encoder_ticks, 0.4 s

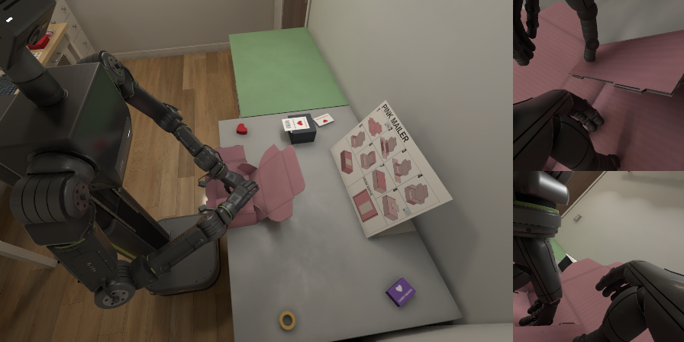R joints -7 22 -20 113 60 -30 -43, 445 -56 105, 42 44 -79, 54 57 61, 61, tips 13 3 105, 17 77 105, 3 77 105, -11 77 103, -23 76 91. L joints 16 21 -58 107 3 -67 39, 402 -2 15, 0 -1 -100, -91 42 0, 40, tips 13 -14 105, 17 -66 106, 3 -66 106, -11 -66 102, -23 -68 92. Torso joints 841. Base. Camera 443 -480 867, 6 56 -83, 99 -14 -3
1968,2303,1824,3334,2729,1701,1563,61,13,3,105,17,77,105,3,77,105,-11,77,103,-23,76,91,2226,2290,1390,3270,2077,1288,2490,40,13,-14,105,17,-66,106,3,-66,106,-11,-66,102,-23,-68,92,841,0,0,2048

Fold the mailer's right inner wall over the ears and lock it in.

1968,2304,1823,3332,2733,1704,1559,63,14,1,104,17,76,105,3,76,105,-11,77,103,-23,78,91,2198,2325,1386,3350,2019,1290,2523,52,17,-7,105,18,-71,105,2,-72,106,-11,-69,102,-23,-70,92,840,0,0,2048
